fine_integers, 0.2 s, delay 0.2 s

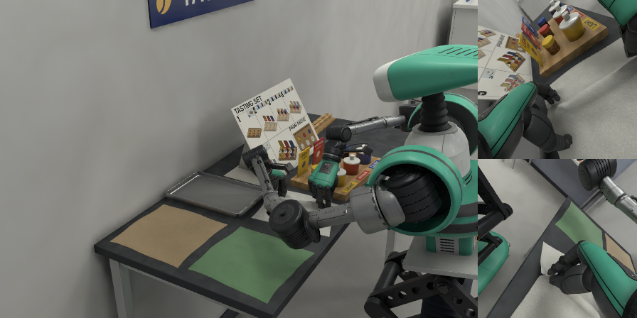R 348 -84 867, 1 -1 -100, 5 100 -1, 0, tips 15 40 125, 24 50 126, 4 48 126, -10 43 56, -22 42 51. L 526 -99 837, 0 0 -100, 2 100 0, 68, tips 15 -7 124, 23 -89 125, 6 -91 125, -10 -40 66, -21 -39 59. Base. Camera -104 1252 1676, 45 -79 -42, -88 -48 -3
34846,-8357,86750,778,31340,-82,0,1538,4039,12492,2447,5027,12575,444,4817,12559,-1021,4305,5599,-2177,4166,5072,52592,-9874,83702,-269,-31408,11,6762,1513,-750,12403,2345,-8916,12517,600,-9109,12505,-953,-3995,6561,-2146,-3888,5937,0,0,0

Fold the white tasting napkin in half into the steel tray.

34844,-8358,86751,778,31339,-81,16,1733,6488,11442,2051,3849,12115,504,3747,11953,-1035,4333,5587,-2116,4122,5104,52592,-9870,83700,-268,-31408,10,5228,1513,-1489,12410,2342,-7933,12515,597,-8305,12507,-954,-3993,6561,-2127,-3899,5917,1,0,0
